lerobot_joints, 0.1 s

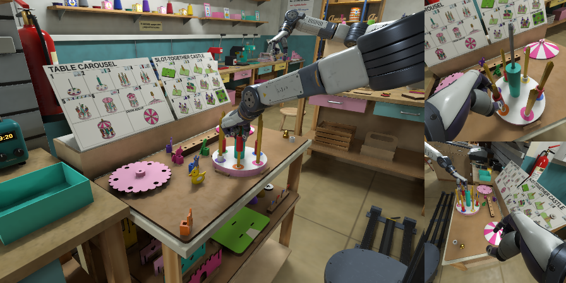R joints 80 29 -59 53 106 -87 -30, 652 -161 363, -33 20 -92, 51 86 1, 21, tips 15 22 124, 15 72 125, 6 43 74, -10 41 66, -21 39 59. L joints 43 78 -68 100 82 -23 25, 527 371 150, 4 -38 -92, -100 0 -4, 8, tips 16 -30 125, 15 -62 126, 7 -45 63, -10 -43 56, -22 -41 51. Torso joints 805. Base. Camera 103 1052 471, 57 -72 -39, -78 -62 0
{"right_j1.pos": 80.0, "right_j2.pos": 29.2, "right_j3.pos": -59.0, "right_j4.pos": 52.6, "right_j5.pos": 106.1, "right_j6.pos": -86.6, "right_j7.pos": -30.1, "right_grip.pos": 22, "right_thumb_x.pos": 15.3, "right_thumb_y.pos": 21.6, "right_thumb_z.pos": 124.2, "right_index_x.pos": 15.4, "right_index_y.pos": 72.1, "right_index_z.pos": 125.3, "right_middle_x.pos": 5.9, "right_middle_y.pos": 43.5, "right_middle_z.pos": 74.0, "right_ring_x.pos": -10.1, "right_ring_y.pos": 40.8, "right_ring_z.pos": 65.9, "right_little_x.pos": -21.1, "right_little_y.pos": 39.0, "right_little_z.pos": 59.3, "left_j1.pos": 43.3, "left_j2.pos": 78.0, "left_j3.pos": -68.4, "left_j4.pos": 99.6, "left_j5.pos": 82.2, "left_j6.pos": -23.4, "left_j7.pos": 25.3, "left_grip.pos": 9, "left_thumb_x.pos": 16.2, "left_thumb_y.pos": -29.9, "left_thumb_z.pos": 124.5, "left_index_x.pos": 15.4, "left_index_y.pos": -62.0, "left_index_z.pos": 125.9, "left_middle_x.pos": 6.7, "left_middle_y.pos": -44.7, "left_middle_z.pos": 62.5, "left_ring_x.pos": -10.4, "left_ring_y.pos": -43.0, "left_ring_z.pos": 55.8, "left_little_x.pos": -21.9, "left_little_y.pos": -41.4, "left_little_z.pos": 51.0, "t1.pos": 805.3, "forward.pos": 0.0, "left.pos": 0.0, "turn_left.pos": 0.0}

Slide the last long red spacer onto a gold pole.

{"right_j1.pos": 79.9, "right_j2.pos": 29.3, "right_j3.pos": -59.0, "right_j4.pos": 52.7, "right_j5.pos": 106.1, "right_j6.pos": -86.6, "right_j7.pos": -30.1, "right_grip.pos": 22, "right_thumb_x.pos": 15.2, "right_thumb_y.pos": 21.2, "right_thumb_z.pos": 124.3, "right_index_x.pos": 15.3, "right_index_y.pos": 71.9, "right_index_z.pos": 125.1, "right_middle_x.pos": 5.7, "right_middle_y.pos": 43.9, "right_middle_z.pos": 73.8, "right_ring_x.pos": -10.2, "right_ring_y.pos": 40.8, "right_ring_z.pos": 65.6, "right_little_x.pos": -21.6, "right_little_y.pos": 39.1, "right_little_z.pos": 58.8, "left_j1.pos": 40.0, "left_j2.pos": 74.6, "left_j3.pos": -69.8, "left_j4.pos": 95.2, "left_j5.pos": 81.5, "left_j6.pos": -19.1, "left_j7.pos": 23.2, "left_grip.pos": 0, "left_thumb_x.pos": 16.8, "left_thumb_y.pos": -42.2, "left_thumb_z.pos": 121.3, "left_index_x.pos": 17.4, "left_index_y.pos": -50.3, "left_index_z.pos": 122.2, "left_middle_x.pos": 6.7, "left_middle_y.pos": -44.2, "left_middle_z.pos": 62.9, "left_ring_x.pos": -10.2, "left_ring_y.pos": -42.5, "left_ring_z.pos": 55.8, "left_little_x.pos": -21.3, "left_little_y.pos": -40.9, "left_little_z.pos": 51.5, "t1.pos": 805.3, "forward.pos": 0.0, "left.pos": -0.1, "turn_left.pos": 0.0}
